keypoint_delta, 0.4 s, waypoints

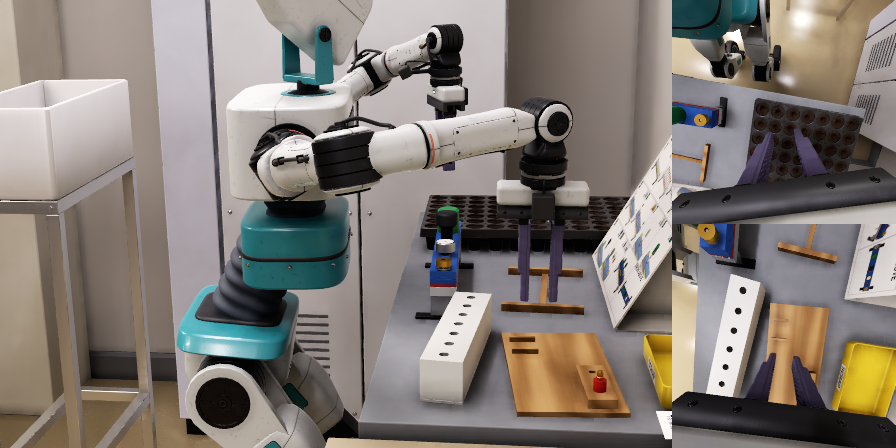R 288 500 1481, -1 100 2, 99 1 -14, 30. L 221 443 2181, 0 100 0, -17 0 98, 38. Base. Camera 615, -1 25 97, 100 3 0

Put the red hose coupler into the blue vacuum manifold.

R557540349502501496502500497 L500500500 B500500500
